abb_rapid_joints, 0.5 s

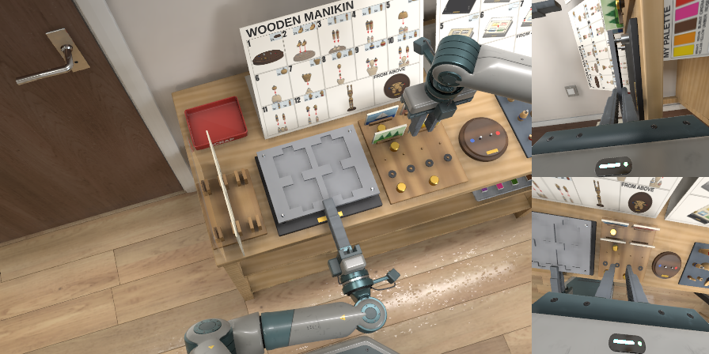R joints 95 46 -96 98 93 -87 52, 627 -277 168, 0 0 -100, 1 -100 0, 25. L joints 36 10 -96 105 -56 -98 0, 552 -49 44, 100 1 1, 1 0 -100, 9. Torso joints 666. Base. Camera 218 136 1233, 35 -5 -94, -28 -96 -5
T_ROB_R: MoveAbsJ [95.1,45.6,-96.3,98.4,93.0,-86.7,52.3], vmax, fine, tool0;
T_ROB_R: g_MoveTo 24.6;
T_ROB_L: MoveAbsJ [35.8,10.4,-96.5,104.6,-56.2,-98.3,0.0], vmax, fine, tool0;
T_ROB_L: g_MoveTo 8.8;
Set_torso [665.9];
Set_base [0.0,0.0,0.0];

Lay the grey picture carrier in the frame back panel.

T_ROB_R: MoveAbsJ [95.1,45.6,-96.3,98.4,92.9,-86.6,52.3], vmax, fine, tool0;
T_ROB_L: MoveAbsJ [35.5,10.4,-97.3,102.8,-56.7,-98.0,1.9], vmax, fine, tool0;
T_ROB_L: g_MoveTo 0.0;
Set_torso [666.8];
Set_base [-0.1,0.1,0.0];
